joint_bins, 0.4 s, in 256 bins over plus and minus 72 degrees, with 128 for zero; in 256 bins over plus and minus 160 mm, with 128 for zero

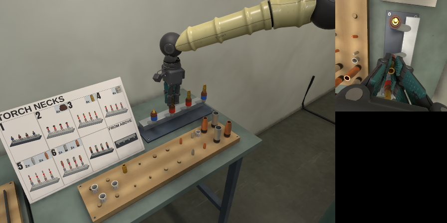R joints 122 3 54 76 132 69 143, 809 145 122, 0 1 -100, 100 3 0, 10. Torso joints 559. Camera 55 452 643, 76 -29 -58, -37 -93 -2

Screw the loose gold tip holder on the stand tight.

129 127 126 128 130 127 139 49 128
